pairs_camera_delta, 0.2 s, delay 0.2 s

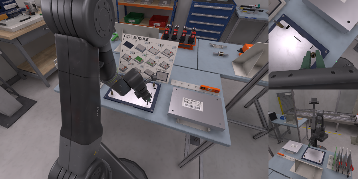R 84 53 754, 39 47 79, 42 67 -61, 13. Base. Head -50 48. Camera 667, 0 -67 -74

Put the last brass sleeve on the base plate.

position x=+0 y=+24 z=+27 rotation rx=+0.0 ry=+0.1 rz=-0.1 grip=-13 | base forward=+0 left=+0 turn_left=+0.0 | head pan=+0.1 tilt=+0.0
